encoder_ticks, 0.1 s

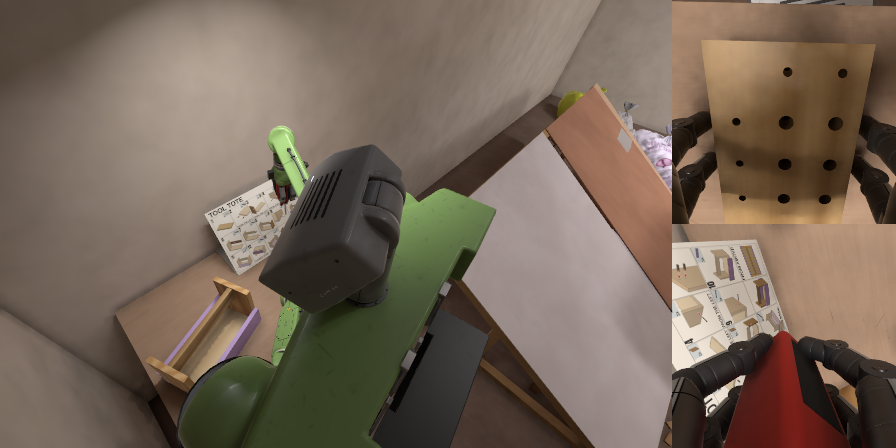R joints 24 17 72 33 62 -150 -113, 570 -411 369, 12 -5 -99, -86 48 -13, 17, tips 23 -15 144, 18 18 146, -18 15 145, -18 -17 145. L joints -57 -11 58 32 28 -94 -17, 304 -145 20, -1 0 -100, 20 98 0, 108, tips 18 62 147, 18 -62 147, -18 -61 147, -18 61 147. Torso joints 836. Base. Camera -54 210 1158, 36 -57 -74, -82 -56 3
2316,2242,2862,2420,2750,343,766,17,23,-15,144,18,18,146,-18,15,145,-18,-17,145,1401,1928,2703,2407,2371,977,1858,108,18,62,147,18,-62,147,-18,-61,147,-18,61,147,836,0,0,2048

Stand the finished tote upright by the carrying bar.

2315,2242,2864,2418,2751,342,768,2,18,17,125,18,-32,110,-18,-30,111,-18,30,110,1400,1930,2690,2424,2374,969,1862,108,18,62,147,18,-62,146,-18,-62,147,-18,62,147,836,0,0,2048
